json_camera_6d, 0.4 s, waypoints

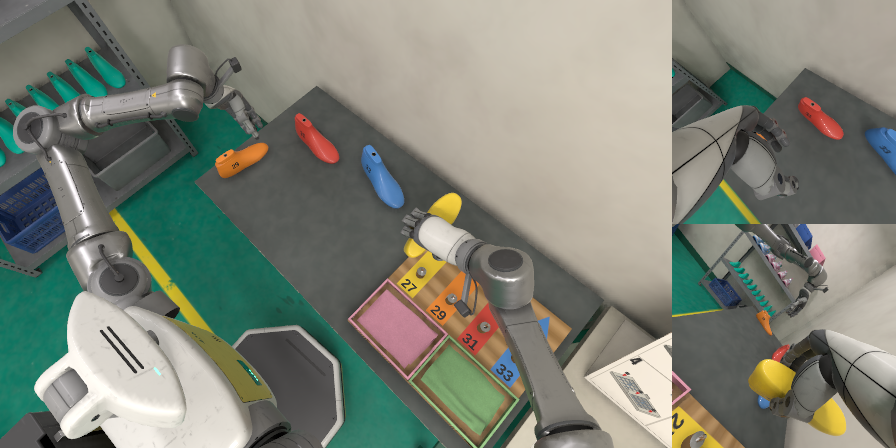R 188 31 790, 3 0 100, -79 -62 2, 37, tips 14 23 134, 25 75 135, 7 77 136, -12 78 132. L -209 -248 935, 50 66 56, 19 55 -81, 47, tips 13 -19 134, 25 -83 136, 6 -83 135, -11 -83 131. Base. Camera 978, -7 -40 -91
{"right": {"position": [0.188, 0.031, 0.790], "rotation": [-0.617, 0.787, 0.014, -0.787, -0.617, 0.021], "gripper": 0.037, "thumb": [0.014, 0.023, 0.134], "index": [0.025, 0.075, 0.135], "middle": [0.007, 0.077, 0.136], "ring": [-0.012, 0.078, 0.132]}, "left": {"position": [-0.209, -0.248, 0.935], "rotation": [0.847, -0.512, -0.142, 0.194, 0.546, -0.815], "gripper": 0.047, "thumb": [0.013, -0.019, 0.134], "index": [0.025, -0.083, 0.136], "middle": [0.006, -0.083, 0.135], "ring": [-0.011, -0.083, 0.131]}, "base": [0.000, 0.000, 0.000]}

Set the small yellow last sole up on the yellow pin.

{"right": {"position": [0.201, 0.046, 0.802], "rotation": [-0.653, 0.751, -0.096, -0.755, -0.637, 0.154], "gripper": 0.022, "thumb": [0.014, 0.038, 0.131], "index": [0.024, 0.068, 0.134], "middle": [0.007, 0.072, 0.134], "ring": [-0.012, 0.076, 0.131]}, "left": {"position": [-0.254, -0.254, 0.959], "rotation": [0.846, -0.533, -0.014, 0.376, 0.615, -0.693], "gripper": 0.046, "thumb": [0.013, -0.020, 0.134], "index": [0.025, -0.082, 0.136], "middle": [0.006, -0.082, 0.135], "ring": [-0.011, -0.082, 0.131]}, "base": [0.000, 0.000, 0.000]}
